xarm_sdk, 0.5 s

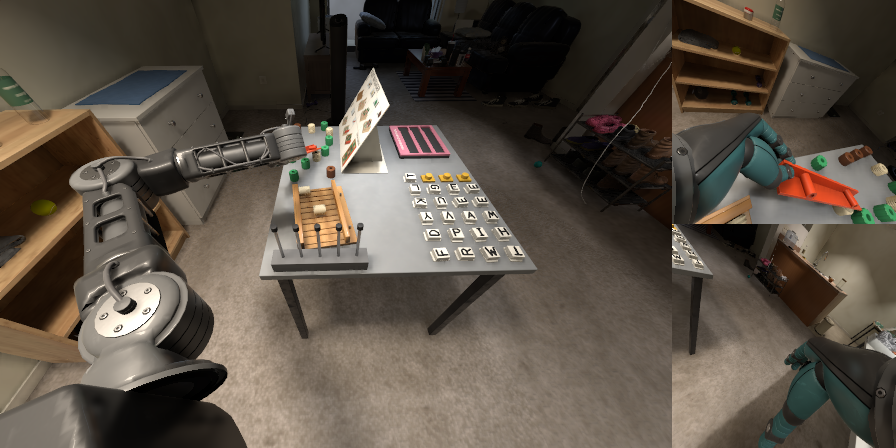R 433 -365 162, 0 0 -100, 100 0 0, 96, tips 15 -12 123, 21 106 124, 4 106 125, -13 107 122. L 352 745 141, 56 57 -60, 81 -53 26, 0, tips 16 -39 124, 24 -52 126, 7 -52 125, -10 -43 56. Base. Head 63 49. Camera 195 70 555, 30 59 -75, 89 -45 0
right.set_servo_cartesian([432.8, -365.3, 162.4, -180.0, 0.0, 90.0])
right.set_gripper_position(850)
right.move_thumb(14.9, -12.0, 123.1)
right.move_index(21.1, 105.6, 124.2)
right.move_middle(3.9, 106.2, 125.3)
right.move_ring(-12.5, 106.7, 121.6)
left.set_servo_cartesian([352.2, 745.2, 140.9, 156.9, -49.3, 74.5])
left.set_gripper_position(0)
left.move_thumb(16.2, -38.5, 123.7)
left.move_index(24.4, -51.6, 125.6)
left.move_middle(7.5, -52.5, 124.8)
left.move_ring(-9.9, -42.9, 55.7)
base.move(0.0, 0.0, 0.0)
head.move(63.0, 48.7)

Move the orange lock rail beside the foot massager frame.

right.set_servo_cartesian([432.8, -365.2, 162.4, -180.0, 0.0, 90.0])
left.set_servo_cartesian([352.2, 739.1, 138.7, 155.5, -49.4, 74.9])
left.move_thumb(23.6, -74.5, 103.7)
left.move_index(18.0, -31.4, 115.5)
left.move_middle(4.4, -36.8, 115.1)
head.move(62.9, 48.7)
